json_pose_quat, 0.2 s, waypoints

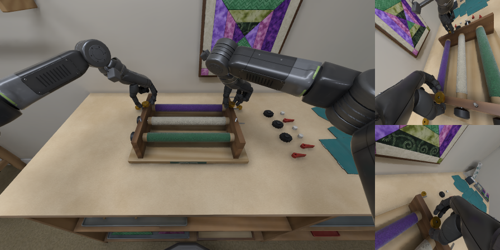R 611 -175 129, 0 0 -100, 49 -87 0, 33, tips 15 23 124, 24 71 125, 6 71 125, -10 40 66, -21 39 59. L 612 164 133, 0 0 -100, -58 82 0, 32, tips 15 -23 124, 24 -70 125, 6 -70 126, -10 -40 66, -21 -39 59. Base. Head 0 36. Camera 154 0 463, 71 0 -70, 0 -100 0
{"right": {"position": [0.611, -0.175, 0.129], "rotation": [0.001, -0.967, -0.254, -0.002], "gripper": 0.033, "thumb": [0.015, 0.023, 0.124], "index": [0.024, 0.071, 0.125], "middle": [0.006, 0.071, 0.125], "ring": [-0.010, 0.040, 0.066], "little": [-0.021, 0.039, 0.059]}, "left": {"position": [0.612, 0.164, 0.133], "rotation": [0.000, -0.303, 0.953, 0.002], "gripper": 0.032, "thumb": [0.015, -0.023, 0.124], "index": [0.024, -0.070, 0.125], "middle": [0.006, -0.070, 0.126], "ring": [-0.010, -0.040, 0.066], "little": [-0.021, -0.039, 0.059]}, "base": [0.000, 0.000, 0.000], "head": [-0.001, 0.634]}

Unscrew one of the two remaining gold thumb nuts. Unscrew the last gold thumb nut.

{"right": {"position": [0.610, -0.175, 0.130], "rotation": [-0.002, -0.996, 0.092, 0.001], "gripper": 0.022, "thumb": [0.015, 0.028, 0.124], "index": [0.024, 0.064, 0.125], "middle": [0.006, 0.064, 0.126]}, "left": {"position": [0.612, 0.165, 0.130], "rotation": [-0.003, 0.041, 0.999, 0.002], "gripper": 0.009, "thumb": [0.015, -0.030, 0.124], "index": [0.024, -0.063, 0.125], "middle": [0.006, -0.064, 0.126]}}
